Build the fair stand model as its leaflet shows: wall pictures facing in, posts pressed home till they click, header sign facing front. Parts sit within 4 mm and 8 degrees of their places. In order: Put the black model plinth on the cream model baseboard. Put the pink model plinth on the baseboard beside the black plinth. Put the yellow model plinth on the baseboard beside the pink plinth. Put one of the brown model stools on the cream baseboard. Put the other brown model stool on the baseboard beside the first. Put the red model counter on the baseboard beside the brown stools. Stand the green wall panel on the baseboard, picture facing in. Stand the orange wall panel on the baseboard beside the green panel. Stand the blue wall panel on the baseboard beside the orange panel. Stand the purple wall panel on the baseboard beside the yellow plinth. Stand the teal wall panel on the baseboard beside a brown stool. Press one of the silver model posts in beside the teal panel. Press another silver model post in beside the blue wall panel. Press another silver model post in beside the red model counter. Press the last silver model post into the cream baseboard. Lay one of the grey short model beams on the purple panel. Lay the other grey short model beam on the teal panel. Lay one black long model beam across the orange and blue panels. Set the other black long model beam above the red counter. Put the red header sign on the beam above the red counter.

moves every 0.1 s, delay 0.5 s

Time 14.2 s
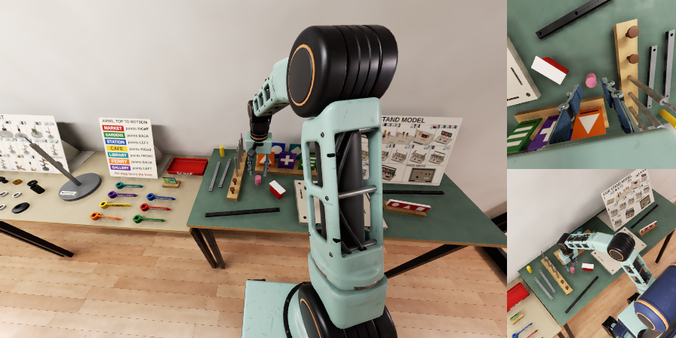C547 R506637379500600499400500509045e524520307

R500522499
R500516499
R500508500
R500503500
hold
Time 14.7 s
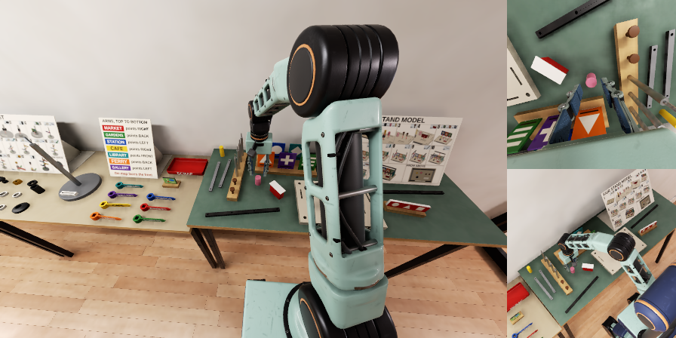C547 R506638379500600500400500509045e524520307

R500500500500500500468
hold
hold
hold
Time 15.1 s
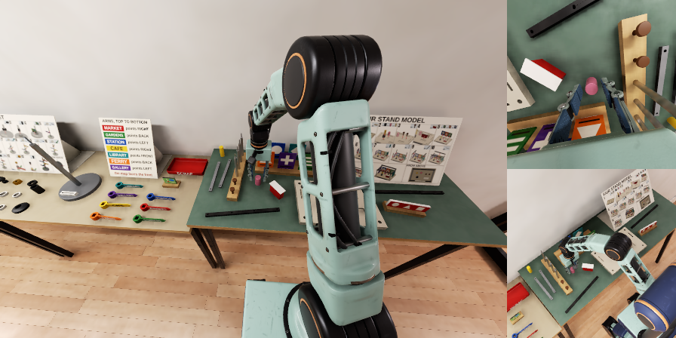C547 R506645379500600499400500509045e523522310

hold
hold
R500499500
R500494500
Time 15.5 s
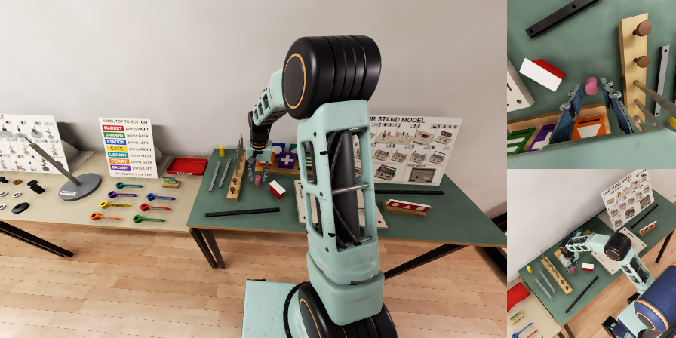C547 R506645379500600499400500509034e523523310

R500489500
R500491499
hold
R500500500
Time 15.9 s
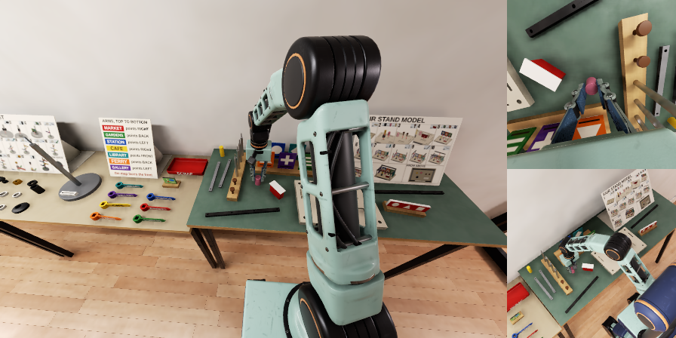C547 R506645379500600499400500509025e523523311

hold
R501498500
R501491500
R504482499
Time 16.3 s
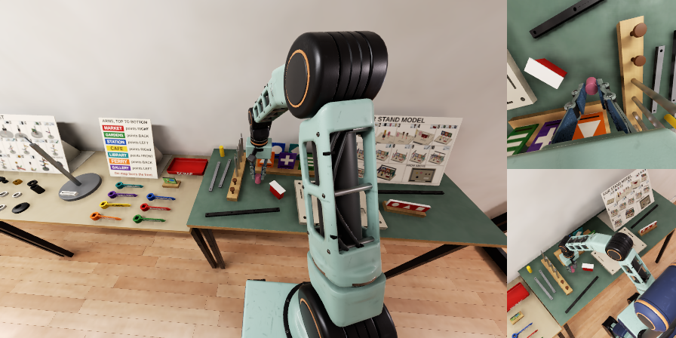C547 R506642379500600500400500509025e523521309

R513475496
R524472492
R538474488
R550478485
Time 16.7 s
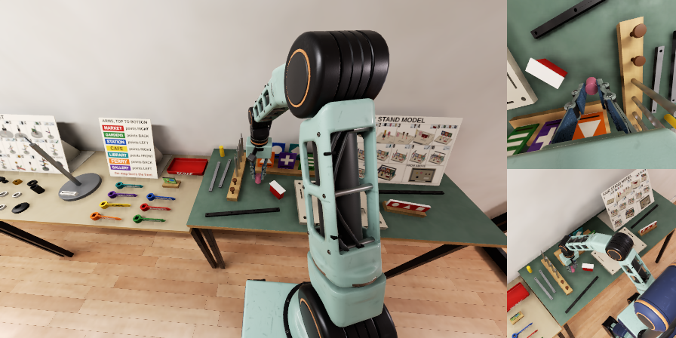C547 R506641379500600499400500509025e523521309

R556485484
R559490485
R561495487
R563500487
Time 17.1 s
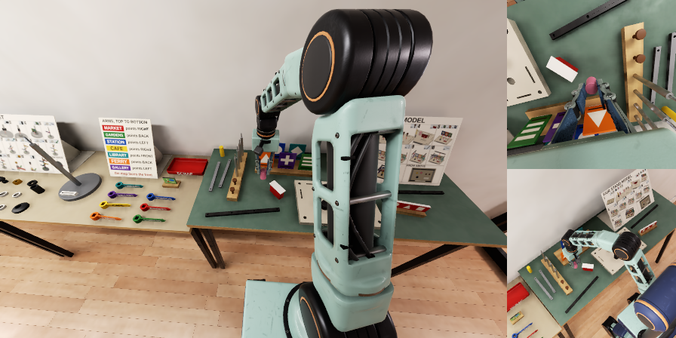C547 R514630376500600500400500509025e527517303

R562505487
R561509485
R557512485
R554514486
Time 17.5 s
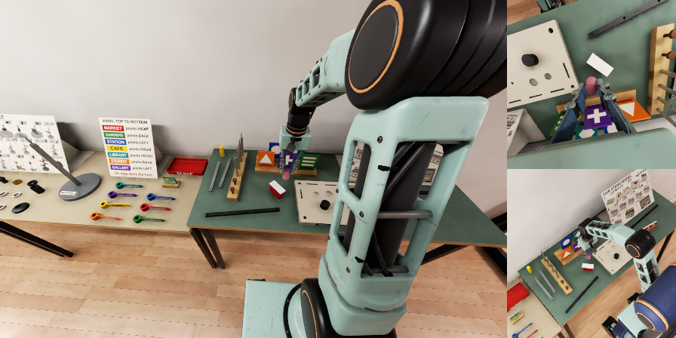C547 R538624369500600500400500509025e535511293

R544517489
R531519492
R516519496
R505517499
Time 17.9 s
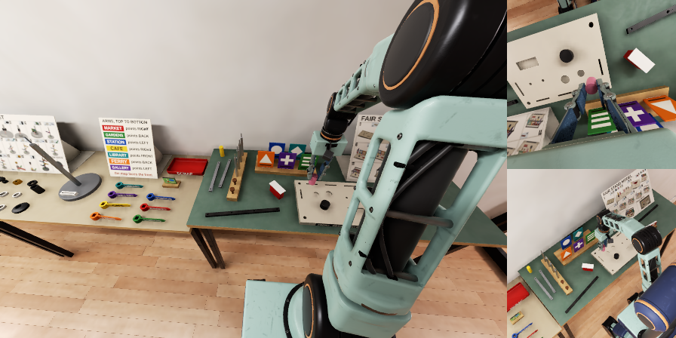C547 R565627363500600499400500509025e542511291

R500510500
hold
R500500500
hold
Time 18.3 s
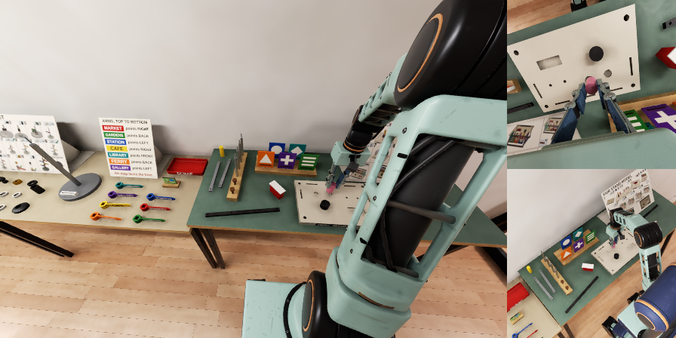C547 R582634358500600499400500509025e548513294

hold
R500500502
R501501504
R501502504
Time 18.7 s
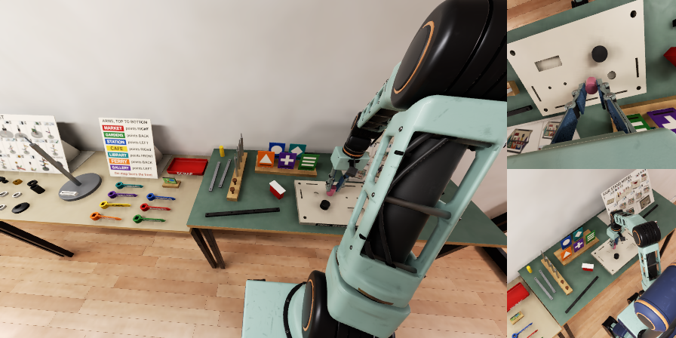C547 R582638358500600499400500509025e550514296

R500503502
R500505500
R500506499
hold
R500501500
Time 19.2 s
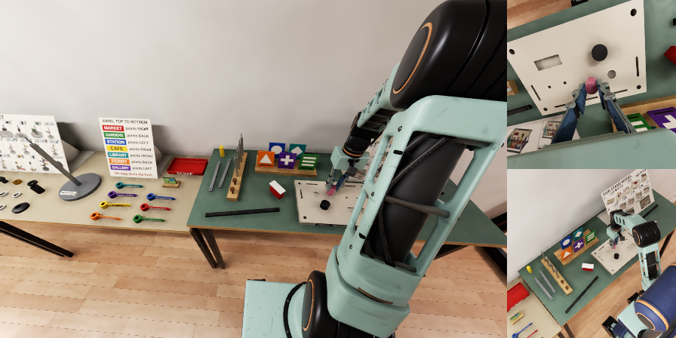C547 R582638359500600499400500509025e550515297

hold
hold
R500501500
R500502500
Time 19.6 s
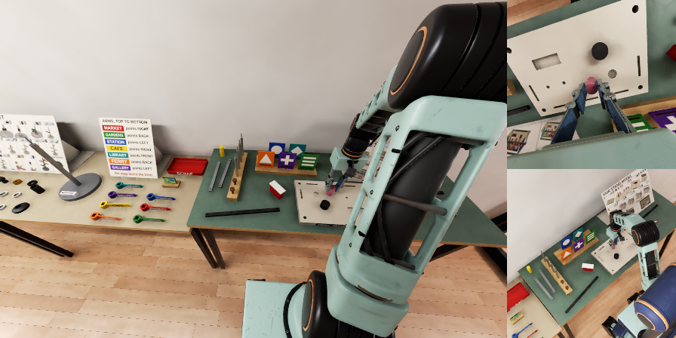C547 R583640359500600499400500509025e550516298

R500502500
R500501500500500500516
hold
hold
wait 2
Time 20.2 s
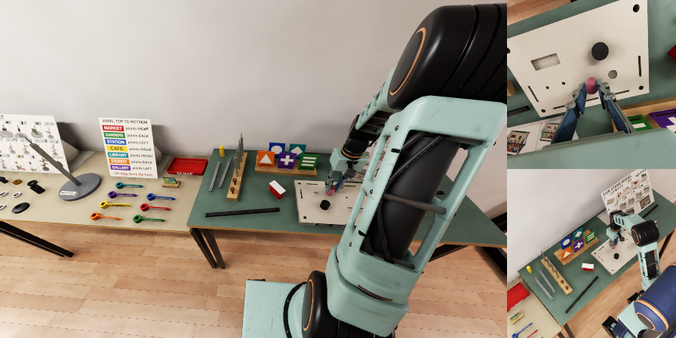C547 R583641359500600499400500509025e551516299

hold
R500491500
R500482500
R496476502500500500503
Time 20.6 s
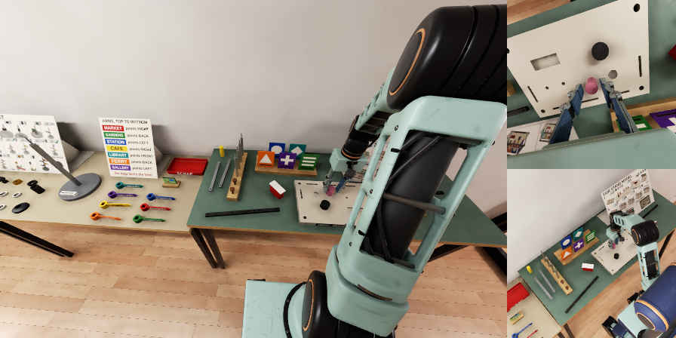C547 R583641359500600499400500509041e551516299

R490474505500499500500
R479475512501499500496
R467478518502499500500
R457482524502498500500
R451484527502497500500
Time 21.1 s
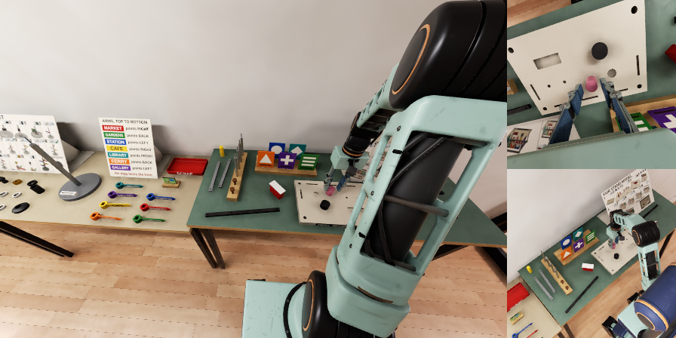C547 R583637359500600500400500509041e550515297

R447485528503497500500
R445486529504497500500
R445487530504497501500
R446488530504497501500
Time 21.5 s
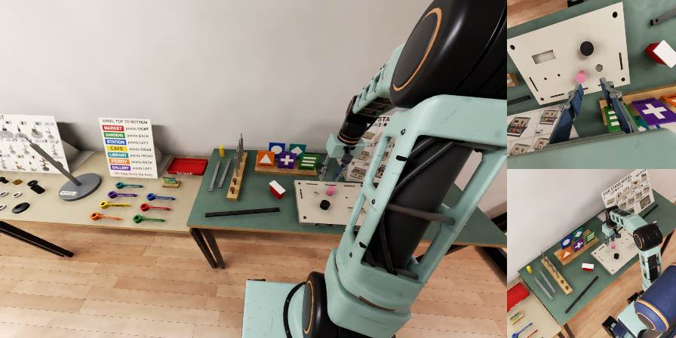C547 R574627364500600501400500508040e545512293

R447484528504496500500
R446480525505496500500
R448479522505496501500
R449479521505496501500
